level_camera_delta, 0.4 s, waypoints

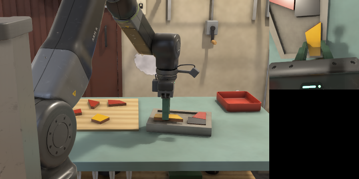R 100 382 1036, 0 100 0, -16 0 -99, 34. Base. Camera 436, 0 28 96, 100 1 0

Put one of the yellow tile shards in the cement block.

R498500501500501500494 B500500500
